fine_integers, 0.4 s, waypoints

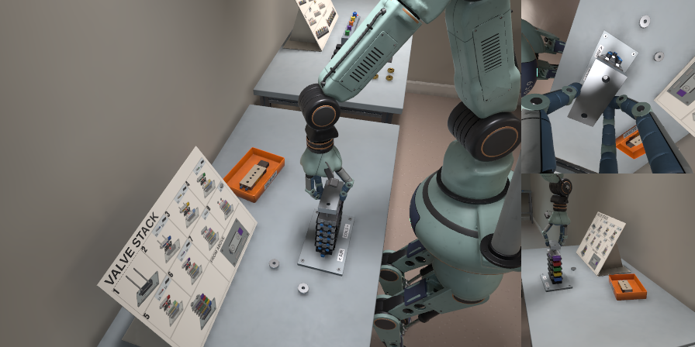R 310 163 188, -8 0 -100, 100 -2 -8, 25, tips 0 -49 146, 5 4 146, -4 4 146. Base. Camera 208 827 887, 27 -68 -68, -95 -31 -6
30979,16336,18793,-22016,-21633,821,2466,0,-4897,14574,466,403,14568,-428,400,14609,0,0,0

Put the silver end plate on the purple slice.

30979,16336,17993,-22049,-21673,770,4161,0,-182,12765,-3638,-2118,9115,3702,-2113,9043,-26,-1,1
